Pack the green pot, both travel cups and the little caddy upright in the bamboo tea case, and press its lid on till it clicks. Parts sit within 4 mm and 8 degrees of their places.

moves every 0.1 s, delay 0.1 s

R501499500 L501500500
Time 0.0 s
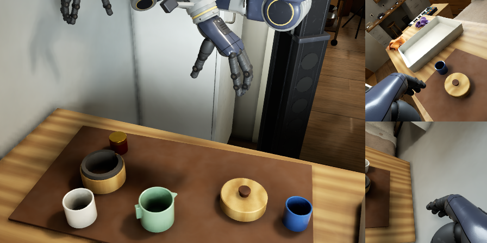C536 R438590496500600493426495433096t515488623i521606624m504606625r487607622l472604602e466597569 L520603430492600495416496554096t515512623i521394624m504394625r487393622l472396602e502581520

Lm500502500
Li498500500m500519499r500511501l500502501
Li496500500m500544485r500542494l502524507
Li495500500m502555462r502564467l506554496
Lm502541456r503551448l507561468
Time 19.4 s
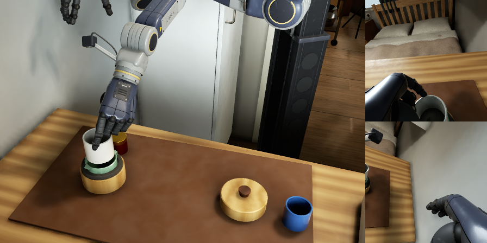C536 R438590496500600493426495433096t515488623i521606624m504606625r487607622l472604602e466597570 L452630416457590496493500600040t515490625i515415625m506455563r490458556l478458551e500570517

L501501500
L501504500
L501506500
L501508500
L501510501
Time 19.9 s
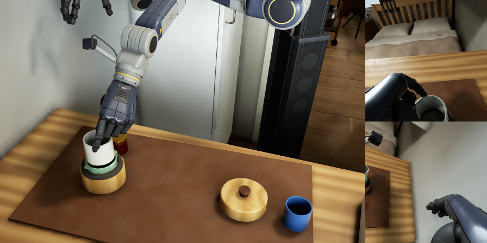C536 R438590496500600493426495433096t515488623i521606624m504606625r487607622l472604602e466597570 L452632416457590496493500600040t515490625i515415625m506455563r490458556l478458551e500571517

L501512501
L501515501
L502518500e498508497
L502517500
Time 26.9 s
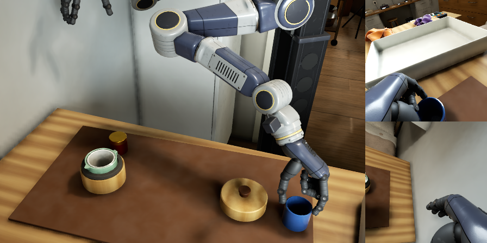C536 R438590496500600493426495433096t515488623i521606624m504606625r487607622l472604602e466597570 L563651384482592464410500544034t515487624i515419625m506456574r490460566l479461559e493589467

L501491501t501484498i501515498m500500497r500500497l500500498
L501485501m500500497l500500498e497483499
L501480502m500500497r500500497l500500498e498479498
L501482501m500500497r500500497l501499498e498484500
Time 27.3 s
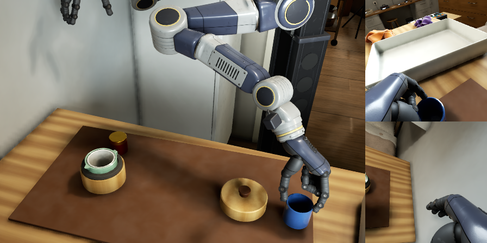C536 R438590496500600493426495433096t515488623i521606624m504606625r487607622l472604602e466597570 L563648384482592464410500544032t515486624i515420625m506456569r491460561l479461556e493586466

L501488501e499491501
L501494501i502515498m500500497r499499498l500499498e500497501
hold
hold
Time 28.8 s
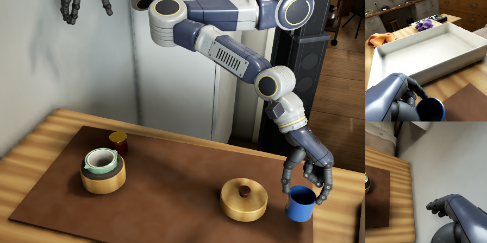C536 R438590496500600493426495433096t515488623i521606624m504606625r487607622l472604602e466597570 L564643384482592464410500544033t515486624i515420625m506455563r490457556l478458551e492582466

L487480505500501500500
L476476508500503500500
L463478512500506500500e497475541
L454483515500510500500e499482550
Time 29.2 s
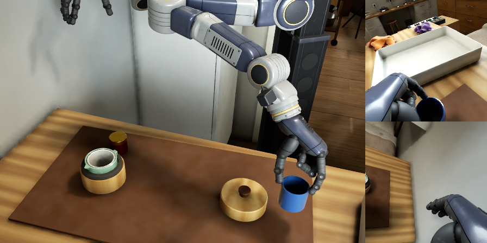C536 R438590496500600493426495433096t515488623i521606624m504606625r487607622l472604602e466597570 L557635386482592465411500546033t515486624i515420625m506455563r490457556l478458551e491574472

L449488516500514500500e503489550
L449492516500517500500e506494546
L449495515500518500500e508494540
L448497515500518500500e510495535
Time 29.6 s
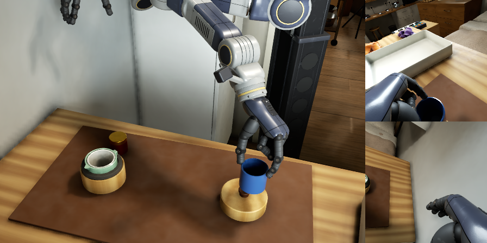C536 R438590496500600493426495433096t515488623i521606624m504606625r487607622l472604602e466597570 L536630392476592469422501562033t515486624i515420625m506455563r490457556l478458551e492569493

L447498515500518501500e510497531
L448499516500517501500e510499528
L448499515500517500500e509498524
L448500515500518500500e508498518
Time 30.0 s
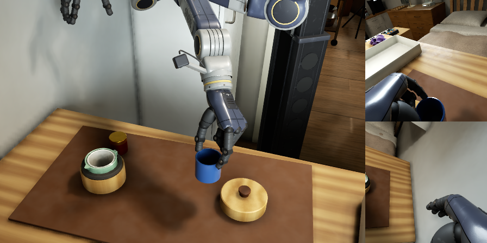C536 R438590496500600493426495433096t515488623i521606624m504606625r487607622l472604602e466597570 L512629399468592476441501581033t515486624i515420625m506455563r490457556l478458551e496567508

L448499515500518501500e507499514
L448499515500518501500e506498512
L448499515500518500500e504499507
L448499515500517500500e502501503
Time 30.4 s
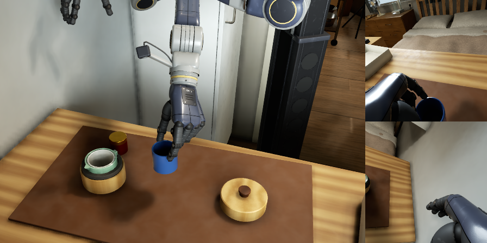C536 R438590496500600493426495433096t515488623i521606624m504606625r487607622l472604602e466597570 L489629406463592485465501593033t515486624i515420625m506455563r490457556l478458551e500566515

L448500515500515501500e501502503
L449500515500513501500e500504501
L454501513500509500500e499507500
L462503511500505500500
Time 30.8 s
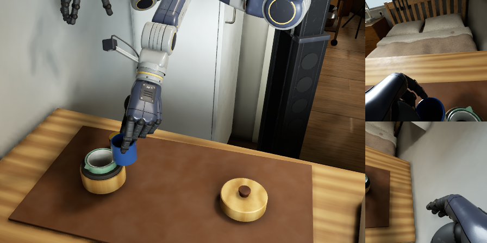C536 R438590496500600493426495433096t515488623i521606624m504606625r487607622l472604602e466597570 L465629413461592494487501599033t515486624i515420625m506455563r490457556l478458551e501567516

L475504508
L487505505
L495503502
hold
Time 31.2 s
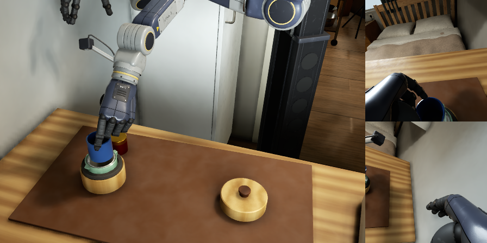C536 R438590496500600493426495433096t515488623i521606624m504606625r487607622l472604602e466597570 L453631416461592496491501600033t515486624i515420625m506455563r490457556l478458551e500572517

hold
hold
hold
hold
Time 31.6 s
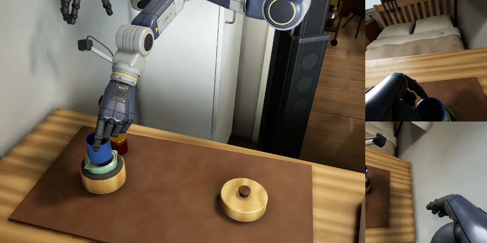C536 R438590496500600493426495433096t515488623i521606624m504606625r487607622l472604602e466597570 L452632416461592496491501600033t515486624i515420625m506455563r490457556l478458551e500572516

hold
L501498500
hold
hold
hold
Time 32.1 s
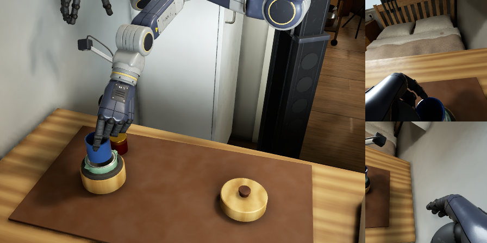C536 R438590496500600493426495433096t515488623i521606624m504606625r487607622l472604602e466597570 L452631416461592496491501600033t515486624i515420625m506455563r490457556l478458551e500572516

L502501500500500501500
L502504501
L502506501
L502507501500500501500
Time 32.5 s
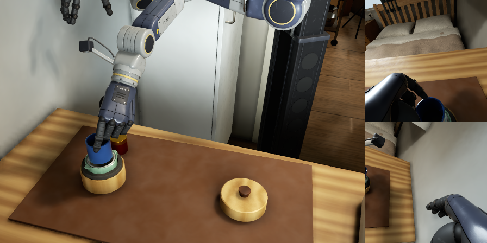C536 R438590496500600493426495433096t515488623i521606624m504606625r487607622l472604602e466597570 L452633416460592496491501600033t515486624i515420625m506455563r490457556l478458551e500572516

L502508501
L502510501
L501513500e498506497
L501515500e497507495
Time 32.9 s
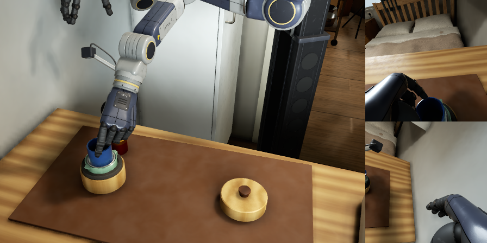C536 R438590496500600493426495433096t515488623i521606624m504606625r487607622l472604602e466597570 L453636417459591496491500600033t515486624i515420625m506455563r490457556l478458551e500574517

L501514500e498507496
L501511500
L501507500
L502504500
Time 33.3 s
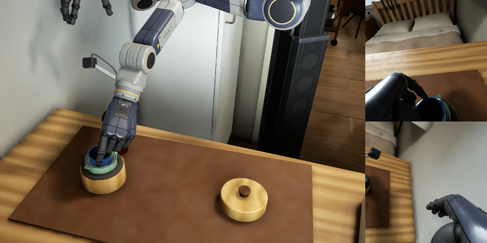C536 R438590496500600493426495433096t515488623i521606624m504606625r487607622l472604602e466597570 L452643416459591496491500600033t515486624i515420625m506455563r490457556l478458551e499577516

L502502500
hold
hold
Lt501492499i501508499
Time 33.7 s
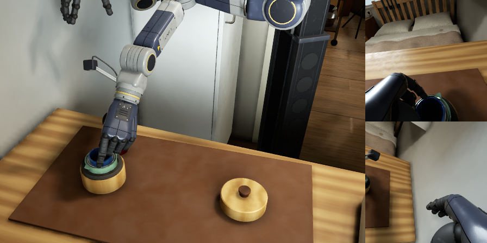C536 R438590496500600493426495433096t515488623i521606624m504606625r487607622l472604602e466597570 L453644416459591496491500600033t515486624i515420625m506455563r490457556l478458551e499578515

Lt499500500i500501500
Lt500502500i500499500
Lt500503500i500497500
Lt500504500i500497500
Lt500508500i500493500m500501503r500501502l500501501
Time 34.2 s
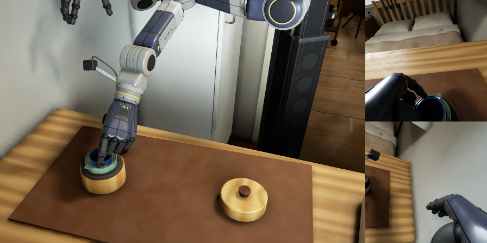C536 R438590496500600493426495433096t515488623i521606624m504606625r487607622l472604602e466597570 L453644416459591496491500600036t515488624i515418625m506455563r490457556l478458551e499578515

Lm500500506r500502506l501503503
Lt500504500m500500506r500501504l501502505
Lm500500506r500503504
Lm500501505r500501505l500500502
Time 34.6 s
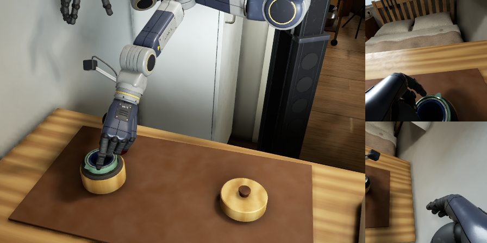C536 R438590496500600493426495433096t515488623i521606624m504606625r487607622l472604602e466597570 L453644416459591496491500600046t515495625i515412625m506456568r490459560l479461554e499578515

L501498501m500501504l500500502
L501495503m500500503
L503492508r500500502l500500502
L505491515r500500501l500500502
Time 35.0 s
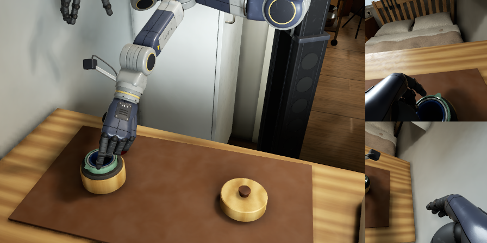C536 R438590496500600493426495433096t515488623i521606624m504606625r487607622l472604602e466597570 L452643417459591496491500600046t515495624i515411625m506457573r490460565l479461557e500577516

L506493524501499500500
L508495533501498500500l500500502e518501527
L509497538500497500500t500499500i500502500e523503531
L509500539500496500500t500494500i500507500m500500499r500499499l501500500e527509532
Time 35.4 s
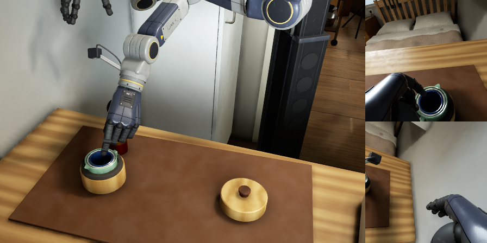C536 R438590496500600493426495433096t515488623i521606624m504606625r487607622l472604602e466597570 L455640427459591496490500599046t515495624i515411625m506456574r490460566l478461559e505576525

L508504535500496500500t500499500i500502500m500501500r499500500e525513526
L507508527t500493500i500506500m500500499r500500499
L504509517t500501500i500498500m500500501r500500501
L502508508
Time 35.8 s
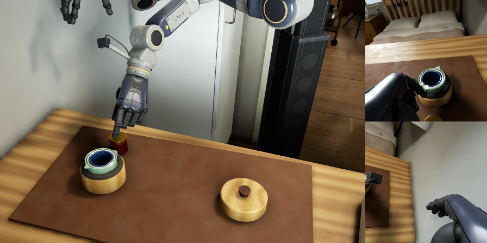C536 R438590496500600493426495433096t515488623i521606624m504606625r487607622l472604602e466597570 L458642442459591494485500599040t515492625i515416625m506457574r490460565l479461559e516581537

L502506503t500502500i500497500l500500501
hold
L501500500
hold
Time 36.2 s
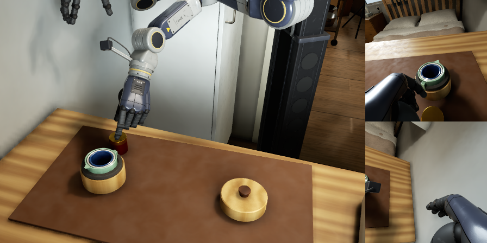C536 R438590496500600493426495433096t515488623i521606624m504606625r487607622l472604602e466597570 L458645444460591494485500599041t515492625i515414625m506456575r490460566l479461560e518583538

hold
L501501500
L501504500
L501508500500499501500
L501511500
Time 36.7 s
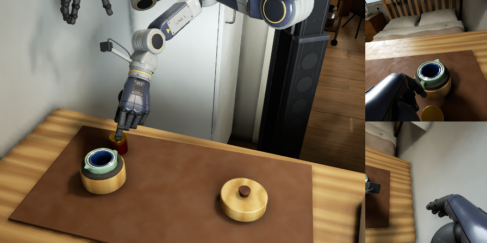C536 R438590496500600493426495433096t515488623i521606624m504606625r487607622l472604602e466597570 L458646444460591494485500599041t515492625i515414625m506456575r490460566l479461560e518583538

L501513500
L501513499
L501509499e497502497
L501505500e497500497
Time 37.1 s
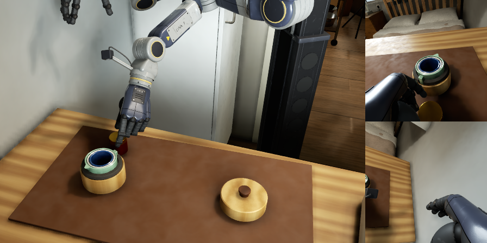C536 R438590496500600493426495433096t515488623i521606624m504606625r487607622l472604602e466597570 L458652444459591494484500599041t515492625i515414625m506456575r490460566l479461560e518587537

Le498500498
L501501500
hold
Lt500496500i500504500
Lt500489500i500512500
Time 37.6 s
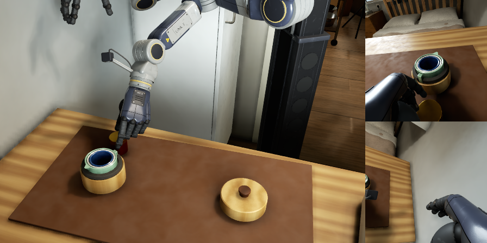C536 R438590496500600493426495433096t515488623i521606624m504606625r487607622l472604602e466597570 L458653444459591494484500599041t515492625i515414625m506456575r490460566l479461560e518587537

Lt500489500i500512500
Lt500490500i500510500
Lt500498500i500502500
Li500505499m500500499r500500499l500500499
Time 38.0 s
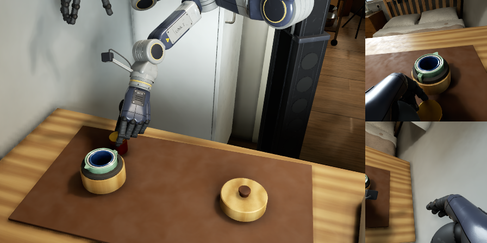C536 R438590496500600493426495433096t515488623i521606624m504606625r487607622l472604602e466597570 L458653444459591494484500599027t515482625i515424626m506456575r490460566l479461560e518587537

Lt501493498i501511498m500500497r500500497l500500497
Lt501487497i502515497
L501499500m500500497r500500497l501500497
L501495500t501485497i501515497m500500497r500500497l501499497
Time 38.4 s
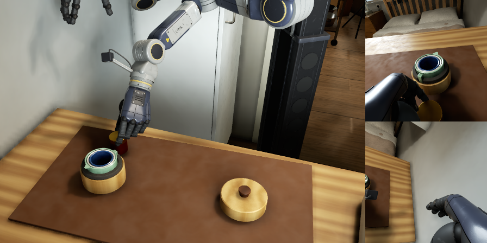C536 R438590496500600493426495433096t515488623i521606624m504606625r487607622l472604602e466597570 L458653444459591494484500599026t515482624i515427625m506456572r490460564l479461557e518587537

L501491500t501485498i501515497m500500497
L502485500m500500497r500500497l500500498
L502480500m500500497r500500497l500500498
L501482500
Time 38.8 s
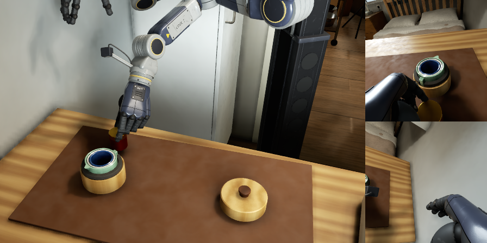C536 R438590496500600493426495433096t515488623i521606624m504606625r487607622l472604602e466597570 L458648444459591494484500599026t515482624i515427625m506456568r491460560l479460554e518585538

L501489500m500500497r500499497l500499498
L501494500
L501498500m500500497l500499498
Lm500499498r499499499
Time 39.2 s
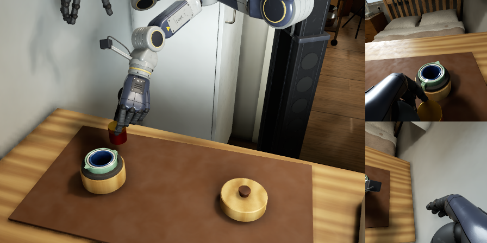C536 R438590496500600493426495433096t515488623i521606624m504606625r487607622l472604602e466597570 L458644444459591494484500599026t515482624i515427625m506456565r491459557l479459552e518583538

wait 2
Lm500499499r500498499l500499500
L501496499
L501490499
L500481495e495487497
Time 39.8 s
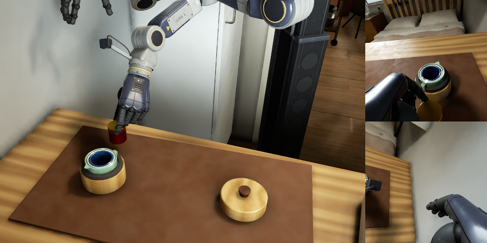C536 R438590496500600493426495433096t515488623i521606624m504606625r487607622l472604602e466597570 L458643444459591494484500599026t515482624i515427625m506455563r490457556l478458551e518583538

L499471487500502500500e489478492
L496471473500503500500e479476481
L492480457500504500500e468477466
L491491450500504500500e465484458
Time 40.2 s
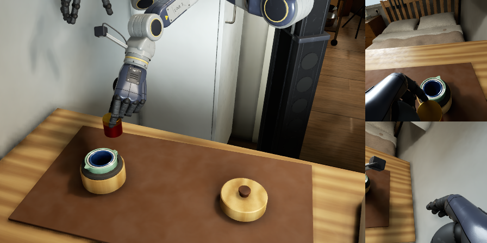C536 R438590496500600492426495433096t515488623i521606624m504606625r487607622l472604602e466597570 L456632436459591495487500599026t515482624i515427625m506455562r490457556l478458551e513574534

L492498453500503500500e470491458
L494502464500502500500
L498505479
L500504491
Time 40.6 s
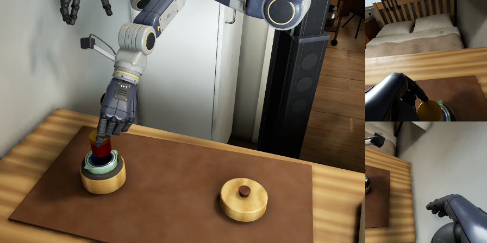C536 R438590496500600493426495433096t515488623i521606624m504606625r487607622l472604602e466597570 L453632417460591497491499600026t515482624i515427625m506455562r490457556l478458551e501569518

L501502498
hold
hold
hold
L500502500
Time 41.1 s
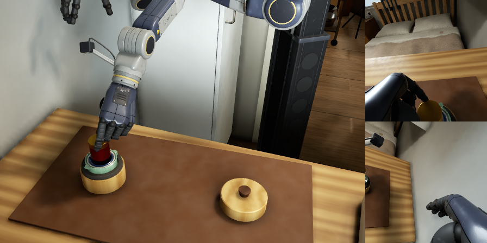C536 R438590496500600493426495433096t515488623i521606624m504606625r487607622l472604602e466597570 L453633416459591497491499600026t515482624i515427625m506455562r490457556l478458551e500570515

L500505500
L501507500
L501508500
L501511500
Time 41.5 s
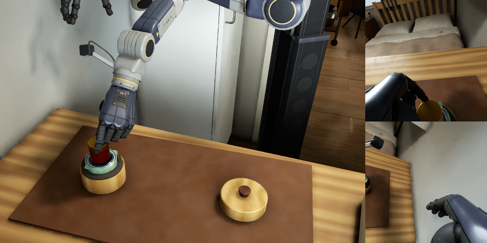C536 R438590496500600493426495433096t515488623i521606624m504606625r487607622l472604602e466597570 L452635416459591497491499600026t515482624i515427625m506455562r490457556l478458551e499571515

L501514501e498506497
L501514501
L501513500
L502510500
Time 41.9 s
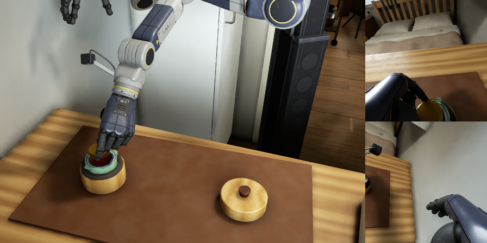C536 R438590496500600493426495433096t515488623i521606624m504606625r487607622l472604602e466597570 L452641416459591497491499600026t515482624i515427625m506455562r490457556l478458551e499574514

L501506500
Lt500485497
hold
hold
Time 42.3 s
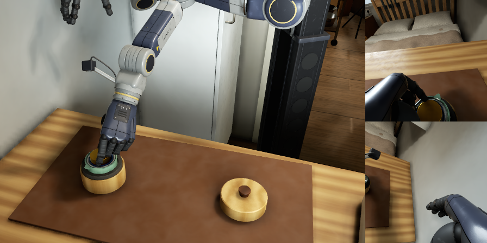C536 R438590496500600493426495433096t515488623i521606624m504606625r487607622l472604602e466597570 L452644416459591497491499600026t515482624i515427625m506455562r490457556l478458551e499576514

L501499501500501500500t500493499i501508499
Lt501500500i500501500
Lt501502500i500499500
Lt501503500i500497500
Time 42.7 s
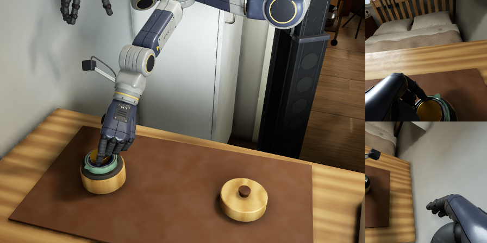C536 R438590496500600493426495433096t515488623i521606624m504606625r487607622l472604602e466597570 L452644416459591497492499600027t514483624i515426625m506455562r490457556l478458551e499576514

Lt500503500i500496500
Lt500507500i500492500m500501503r500501502l500501501
L502500500t500505500m500501506r500504503l501502505
Lr500501505l500501503
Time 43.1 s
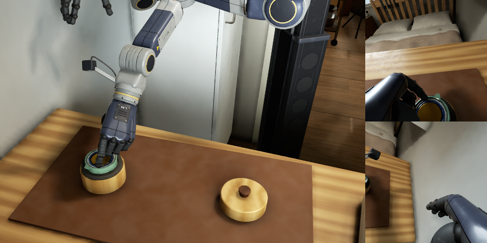C536 R438590496500600493426495433096t515488623i521606624m504606625r487607622l472604602e466597570 L452644416459591497492499600034t515487624i515421625m506455563r490457556l478458551e499576514

Li500498500m500500506r500501503l501502506
Lm500500505r500499505
L503497499m500501505
L507492499r500499503l500500502
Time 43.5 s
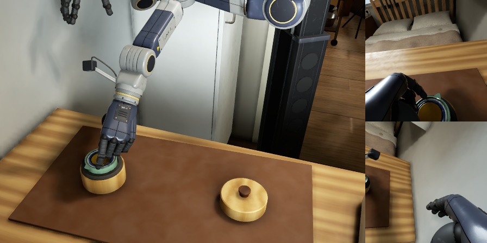C536 R438590496500600493426495433096t515488623i521606624m504606625r487607622l472604602e466597570 L452644416459591497492499600039t515490624i515417625m506456571r490459561l479461557e499576514

L519489496500499500500r500500502
L534488493500497500500m500500501e501485501
L546490490500494500500e501485501
L552493489500489500500r500501501e501491500
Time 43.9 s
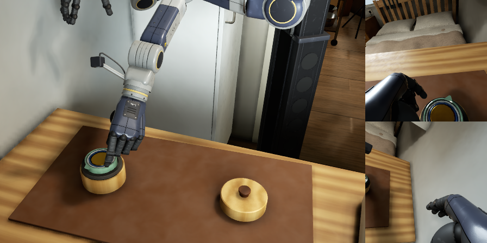C536 R438590496500600493426495433096t515488623i521606624m504606625r487607622l472604602e466597570 L460640414459591496490500599039t515491624i515417625m506457574r490459565l478461559e499572514

L555496488500485500500t500495500i500505500e500496499
L556498489500483500500e500499499
L557498488500483499500i500505500e498501497
L557499488500483499500t500496500i500504500e496502492
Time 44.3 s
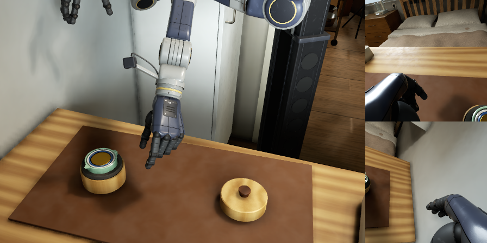C536 R438590496500600493426495433096t515488623i521606624m504606625r487607622l472604602e466597570 L483638409461591488470499595034t515487624i515420625m506457574r490460566l478461559e499569515

L556500488500483499500e494502487
L556502488500482500500t501497500i501505500m500500499e492501485
L556503488500483500500t500498500i500501500m500499500
L556504488500483499500t500499500m500500501
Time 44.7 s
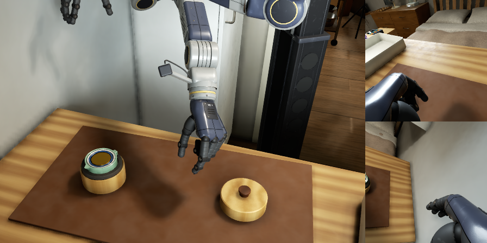C536 R438590496500600493426495433096t515488623i521606624m504606625r487607622l472604602e466597570 L507638403466591479446499584028t515484624i515424626m506457574r490460566l478461559e497569510

L554506489500486499500m500500501
L549510490500490500500i500499500
L538512492500494499500
L523512495
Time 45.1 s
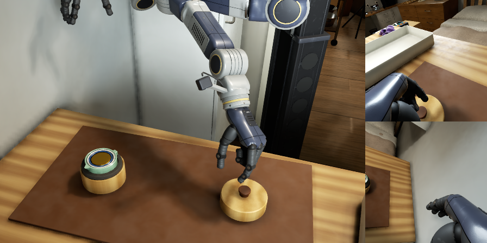C536 R438590496500600493426495433096t515488623i521606624m504606625r487607622l472604602e466597570 L530641398471592472430500572027t515483624i515424625m506456575r490460566l478461559e493577499

L511509498
hold
L502500501
hold
